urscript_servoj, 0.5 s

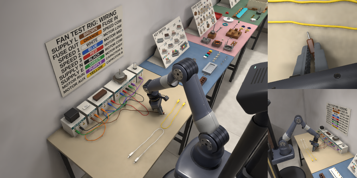R joints 13 45 89 -14 65 152, 429 -132 817, -35 -15 -93, -39 92 0, 11. Torso joints 448. Base. Camera -7 726 1906, 45 -58 -68, -79 -61 0
servoj([0.2193, 0.7891, 1.5560, -0.2441, 1.1267, 2.6600])
rq_move(230)
set_torso([0.448])
set_base([0.000, 0.000, 0.0000])

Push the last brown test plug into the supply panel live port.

servoj([0.1929, 0.6998, 1.5208, -0.2229, 1.2526, 2.6502])
rq_move(255)
set_base([0.000, 0.000, -0.0002])
